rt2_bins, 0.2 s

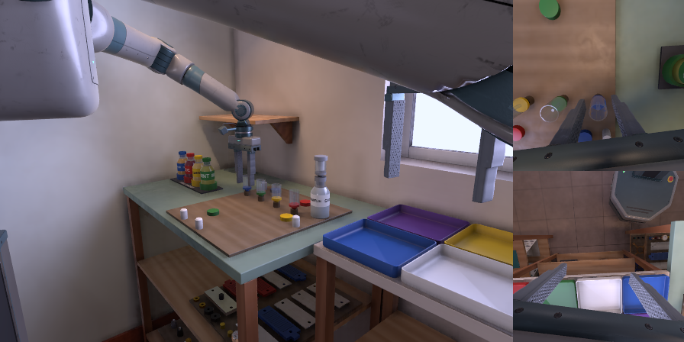R 541 -325 252, 0 0 -100, 0 100 0, 128. L 585 449 64, 0 0 -100, -30 95 0, 53. Base. Camera 133 -619 374, 41 88 -23, 90 -43 -3

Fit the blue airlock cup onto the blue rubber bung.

0 128 128 128 128 128 128 0 128 128 128 129 127 128 201 128 128 128
